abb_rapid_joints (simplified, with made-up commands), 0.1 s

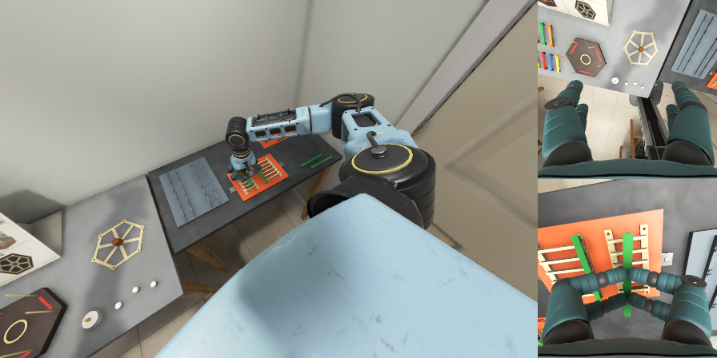R joints 56 60 -77 102 70 -77 -26, 443 -282 848, 0 0 -100, 36 93 0, 0, tips 19 -8 108, 19 9 108, -19 8 108, -19 -8 108. L joints 98 40 -70 76 -90 115 -53, 533 249 1180, 0 0 -100, 0 -100 0, 112, tips 19 66 131, 19 -66 131, -19 -66 131, -19 66 131. Torso joints 744. Base. Head -47 57. Camera 102 -52 1431, 38 -40 -84, -73 -69 0
T_ROB_R: MoveAbsJ [55.8,60.4,-77.1,102.5,69.9,-76.9,-26.5], v10, fine, tool0;
T_ROB_R: g_MoveTo 0.4;
T_ROB_R: Set_thumb [18.6,-7.9,108.4];
T_ROB_R: Set_index [18.6,8.7,108.5];
T_ROB_R: Set_middle [-18.6,8.4,108.2];
T_ROB_R: Set_ring [-18.6,-8.4,107.8];
T_ROB_L: MoveAbsJ [97.5,40.1,-70.1,76.1,-90.2,115.3,-53.0], v10, fine, tool0;
T_ROB_L: g_MoveTo 111.7;
T_ROB_L: Set_thumb [18.6,66.1,131.0];
T_ROB_L: Set_index [18.6,-66.1,131.0];
T_ROB_L: Set_middle [-18.6,-66.1,131.0];
T_ROB_L: Set_ring [-18.6,66.1,131.0];
Set_torso [744.2];
Set_base [0.0,0.0,0.0];
Set_head [-46.7,56.5];

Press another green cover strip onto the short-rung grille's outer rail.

T_ROB_R: MoveAbsJ [56.2,54.9,-79.3,99.7,67.9,-76.3,-30.2], v300, fine, tool0;
T_ROB_R: g_MoveTo 0.0;
T_ROB_R: Set_thumb [18.6,-5.1,107.2];
T_ROB_R: Set_index [18.6,4.9,105.9];
T_ROB_R: Set_middle [-18.6,5.9,106.5];
T_ROB_R: Set_ring [-18.6,-5.7,106.0];
T_ROB_L: MoveAbsJ [97.6,40.1,-70.1,76.1,-90.2,115.4,-52.9], v10, fine, tool0;
Set_base [0.1,0.0,0.0];
Set_head [-46.6,56.5];
